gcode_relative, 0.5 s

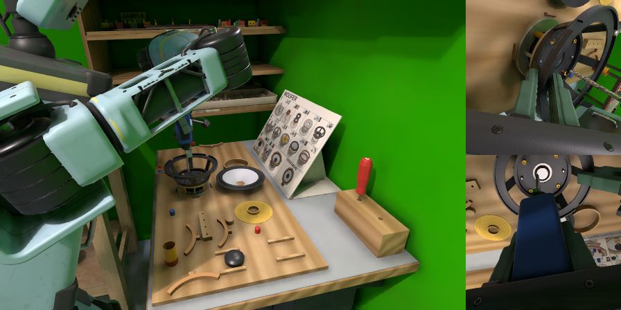R 408 80 239, 28 -8 -96, 32 95 1, 42. L 449 162 98, -27 -66 -70, -26 -65 71, 14. Base. Camera 72 -657 505, 52 75 -42, 81 -58 -3

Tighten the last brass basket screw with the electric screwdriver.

T1 G91 G1 X-20.2 Y-7.7 Z-1.5 A0.0 B0.0 C-1.1 S32.0
T2 G91 G1 X0.0 Y0.0 Z0.0 A0.0 B0.0 C0.0 S0.0
